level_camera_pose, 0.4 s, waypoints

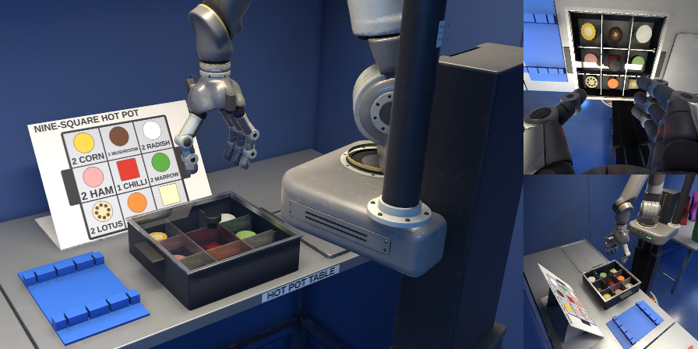R -84 463 1192, 0 100 0, 81 0 58, 84, tips 0 -55 176, 30 52 178, 0 52 178, -30 52 178. Base. Camera 725, 1 38 92, 100 -3 0
R479616548500600500581500558084t500500500i500500500m500500500r500500500 B500500500

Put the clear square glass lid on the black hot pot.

done
